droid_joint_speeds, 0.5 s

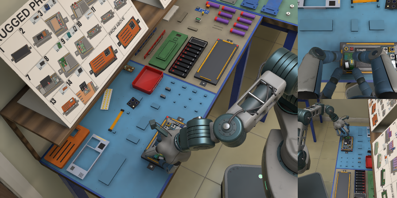R joints 81 -128 29 85 44 47 170, 523 52 62, 45 -21 -87, -85 -38 -35, 39, tips 0 -29 157, 28 0 158, 0 29 157, -29 0 157. Torso joints 464. Base. Camera 434 551 1061, 12 -58 -81, -99 -10 -8

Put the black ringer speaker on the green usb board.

[0.03, -0.04, -0.06, 0.05, -0.01, 0.00, -0.03, 0.88, 0.000, 0.022, -0.001, -0.024, 0.000, 0.000, 0.000, -0.024, 0.000, 0.024, 0.000, 0.000, 0.000, 0.000, 0.000, 0.000]
